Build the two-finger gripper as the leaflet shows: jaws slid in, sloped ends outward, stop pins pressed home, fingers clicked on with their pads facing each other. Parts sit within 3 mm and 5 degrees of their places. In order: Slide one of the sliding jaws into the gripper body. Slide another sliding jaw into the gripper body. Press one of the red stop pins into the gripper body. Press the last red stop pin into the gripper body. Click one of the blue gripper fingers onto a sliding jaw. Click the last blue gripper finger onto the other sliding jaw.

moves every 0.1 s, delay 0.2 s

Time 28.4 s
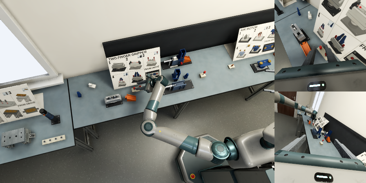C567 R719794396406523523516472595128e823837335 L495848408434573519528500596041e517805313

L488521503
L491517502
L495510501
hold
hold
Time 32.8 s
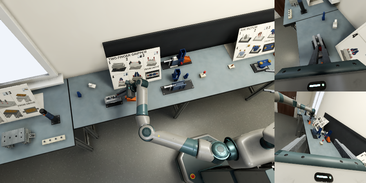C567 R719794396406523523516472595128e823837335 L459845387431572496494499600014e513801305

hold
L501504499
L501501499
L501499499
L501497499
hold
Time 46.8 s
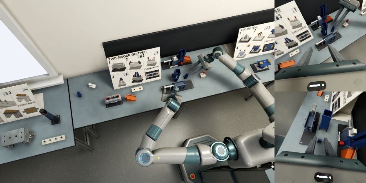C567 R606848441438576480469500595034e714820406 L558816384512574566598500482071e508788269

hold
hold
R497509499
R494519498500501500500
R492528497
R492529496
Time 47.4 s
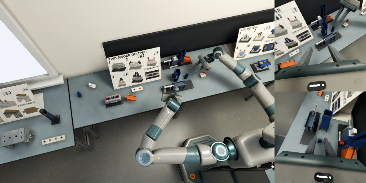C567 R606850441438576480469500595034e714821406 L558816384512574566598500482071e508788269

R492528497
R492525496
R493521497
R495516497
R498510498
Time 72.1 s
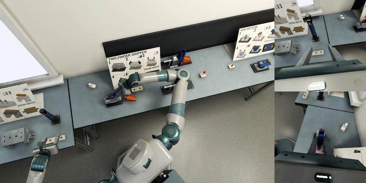C567 R451843385438576484475499597023e577800403 L358816301484574565597500524071e360787176

hold
R501499499
hold
hold
hold
hold
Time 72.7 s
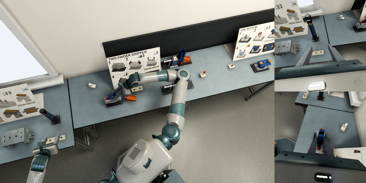C567 R451843385437576484475499597023e577800403 L358816301484574565597500524071e360787175

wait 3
R501499499500500500518
hold
hold
R504492500
R508480502499500500505
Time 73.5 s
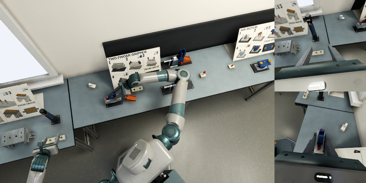C567 R451843385437576484475499597041e577800403 L358816301484574565597500524071e360787176

R515466503
R522455502500500500517
R528450498500500500500
R532448493500500500506
R534451488
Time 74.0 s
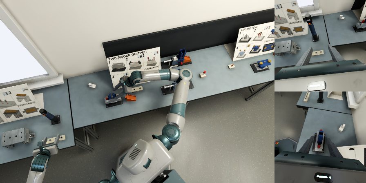C567 R456830386437576484475500597063e583793402 L358816301484574565597500524071e360787176

R534454485
R531462485e521482491 Le500500502
R524471487
R516482491
hold
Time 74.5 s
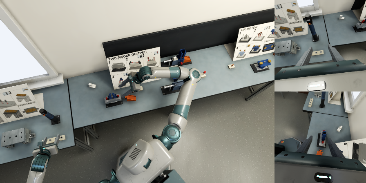C567 R470810380437576484476500597069e594785397 L358816301484574565597500524071e360787176

hold
R501499499
hold
hold
hold
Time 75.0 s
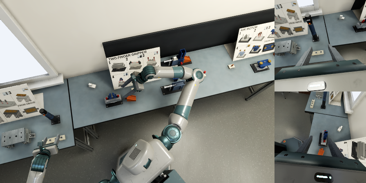C567 R473807379437576484475500597069e595784397 L358816301484574565597500524071e360787176

hold
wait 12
R500499499
hold
hold
hold
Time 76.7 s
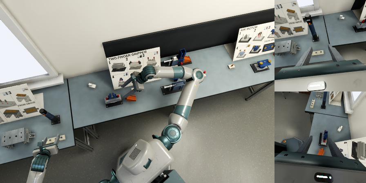C567 R473807379437576484475500597069e595784397 L358816301484574565597500524071e360787176

done
